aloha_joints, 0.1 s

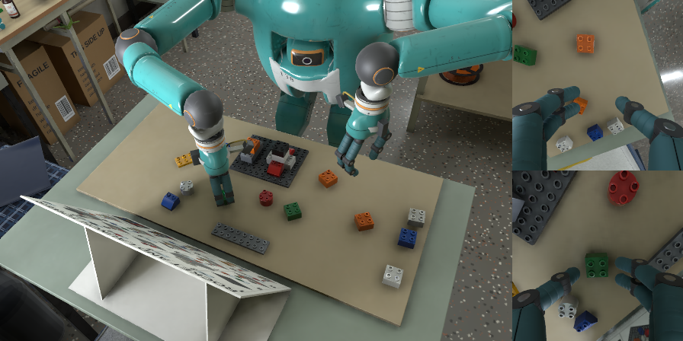R joints 108 42 -68 83 87 -93 28, 555 -54 52, 0 0 -100, 80 60 0, 43, tips 0 -31 145, 12 29 147, -12 30 146. L joints 126 84 -89 120 107 -83 27, 441 229 127, 0 0 -100, -82 57 0, 44, tips 0 31 146, 12 -30 147, -12 -30 147. Torso joints 383. Base. Camera 1056 305 784, -59 -31 -75, -38 92 -8
[2.200, 1.461, -1.555, 2.094, 1.859, -1.455, 0.469, 0.35, 0.000, 0.031, 0.146, 0.012, -0.030, 0.147, -0.012, -0.030, 0.147, 1.877, 0.731, -1.195, 1.456, 1.524, -1.628, 0.483, 0.34, 0.000, -0.031, 0.145, 0.012, 0.029, 0.147, -0.012, 0.030, 0.146, 0.383, 0.000, 0.000, 0.000]

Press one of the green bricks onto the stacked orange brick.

[2.200, 1.461, -1.555, 2.093, 1.859, -1.455, 0.469, 0.35, 0.000, 0.031, 0.146, 0.012, -0.030, 0.147, -0.012, -0.030, 0.147, 1.870, 0.729, -1.197, 1.456, 1.518, -1.622, 0.483, 0.34, 0.000, -0.031, 0.145, 0.012, 0.029, 0.147, -0.012, 0.029, 0.146, 0.383, 0.000, 0.000, 0.000]
